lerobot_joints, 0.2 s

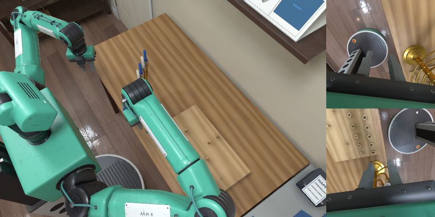R joints 121 42 -83 127 -55 97 2, 365 -137 360, 0 0 -100, -100 6 0, 28. L joints 107 72 -76 141 117 -104 129, 326 289 282, 0 0 -100, 83 -56 0, 34. Torso joints 626. Base. Camera 226 -487 1146, 26 40 -88, 81 -58 -3
{"right_j1.pos": 121.2, "right_j2.pos": 41.9, "right_j3.pos": -83.0, "right_j4.pos": 126.6, "right_j5.pos": -54.6, "right_j6.pos": 97.4, "right_j7.pos": 2.1, "right_grip.pos": 25, "left_j1.pos": 106.7, "left_j2.pos": 72.3, "left_j3.pos": -75.5, "left_j4.pos": 141.4, "left_j5.pos": 117.5, "left_j6.pos": -104.2, "left_j7.pos": 129.5, "left_grip.pos": 31, "t1.pos": 626.0, "forward.pos": 0.0, "left.pos": 0.0, "turn_left.pos": 0.0}

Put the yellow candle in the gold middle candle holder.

{"right_j1.pos": 119.2, "right_j2.pos": 49.9, "right_j3.pos": -84.2, "right_j4.pos": 129.3, "right_j5.pos": -57.4, "right_j6.pos": 99.3, "right_j7.pos": -3.3, "right_grip.pos": 25, "left_j1.pos": 106.8, "left_j2.pos": 72.2, "left_j3.pos": -75.5, "left_j4.pos": 141.4, "left_j5.pos": 117.5, "left_j6.pos": -104.2, "left_j7.pos": 129.5, "left_grip.pos": 31, "t1.pos": 625.6, "forward.pos": 0.0, "left.pos": -0.1, "turn_left.pos": 0.0}
